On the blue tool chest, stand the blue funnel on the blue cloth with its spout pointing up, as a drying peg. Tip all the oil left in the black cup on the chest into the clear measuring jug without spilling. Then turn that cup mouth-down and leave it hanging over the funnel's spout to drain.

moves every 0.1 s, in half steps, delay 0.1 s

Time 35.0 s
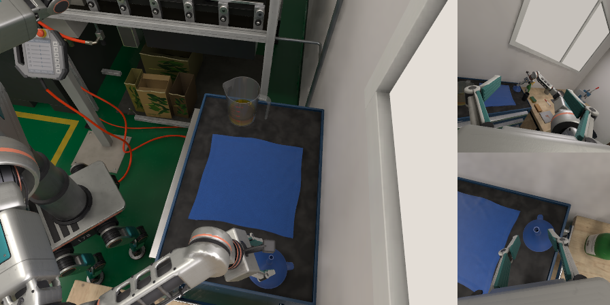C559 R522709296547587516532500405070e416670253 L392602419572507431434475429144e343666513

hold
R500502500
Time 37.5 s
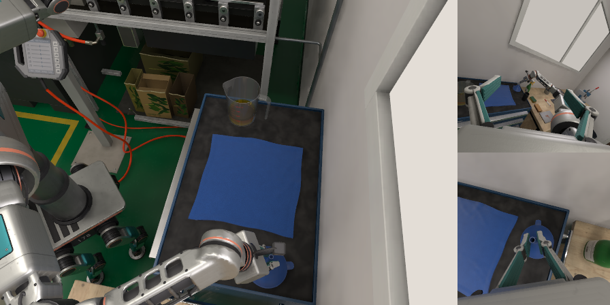C559 R527708295547587516532500405017e418665254 L392602419572507431434475429144e343666513

R495418532
R491422560500502500500
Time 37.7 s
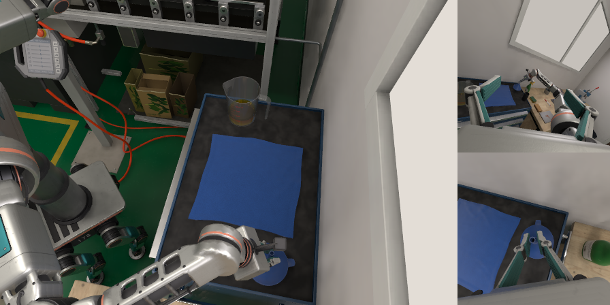C559 R527702297547587516532500405017e419663255 L392602419572507431434475429144e343666513

R488438588
R485466608500502500500
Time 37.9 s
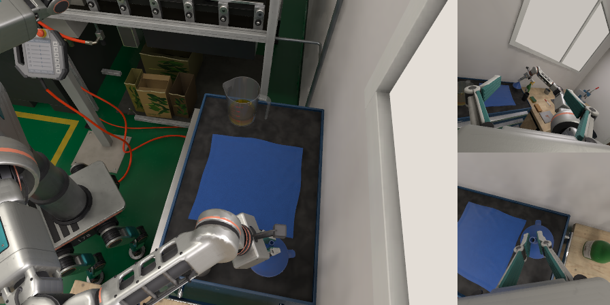C559 R526694302547587516531500405017e421659256 L392602419572507431434475429144e343666513

R489486618500502500500
R493500620
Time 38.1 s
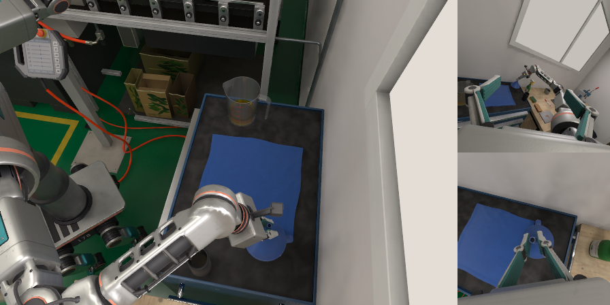C559 R525691312547587515530500405017e423653258 L392602419572507431434475429144e343666513

R501506622502502500500e539436555
R509512622502502500500e544444565
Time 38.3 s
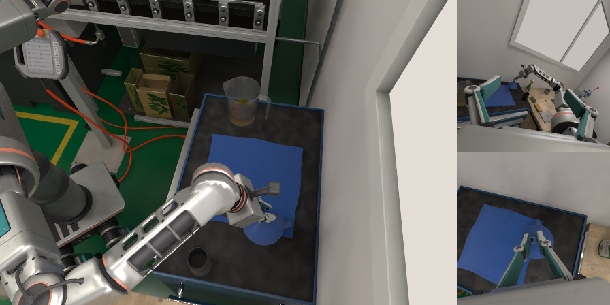C559 R524692323547587514529499404017e426647262 L392602419572507431434475429144e343666513

R515518620
R517528608
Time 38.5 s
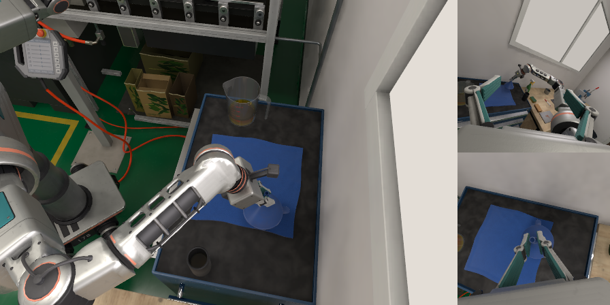C559 R525693334547587514528500404017e429641268 L392602419572507431434475429144e343666513

R516540590502502498500
R511548560
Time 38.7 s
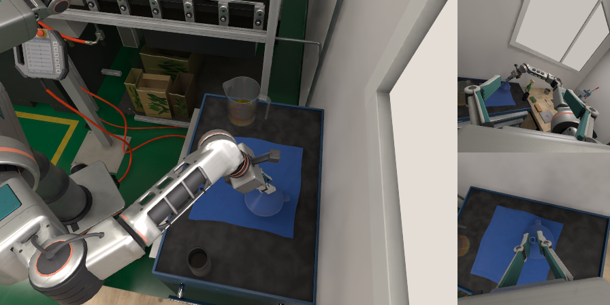C559 R527695344547587514528500404017e434637275 L392602419572507431434475429144e343666513

R507548534
R504534514
